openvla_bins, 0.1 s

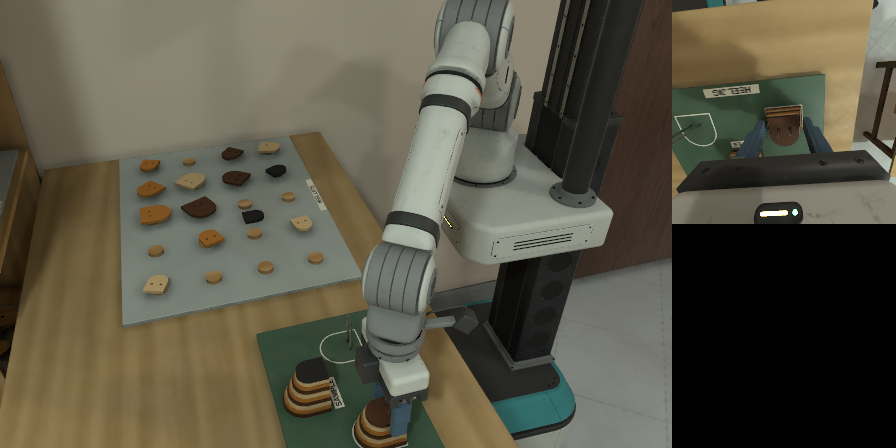R 71 241 782, 1 81 58, 29 56 -78, 53. Base. Camera 709, 0 -81 -58

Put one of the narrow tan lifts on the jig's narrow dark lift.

128 124 125 128 128 128 124 128 128 128
